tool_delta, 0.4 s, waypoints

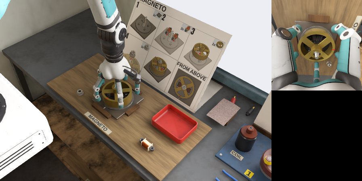R -78 753 747, 0 100 -1, -100 0 8, 131, tips 0 -74 147, 69 -23 147, 43 59 147, -43 59 146, -69 -23 147. Camera 817, -1 71 70, 100 1 0

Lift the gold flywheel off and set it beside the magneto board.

R500500507500500500501t500500499i500500500m500500500r500500500l500500500
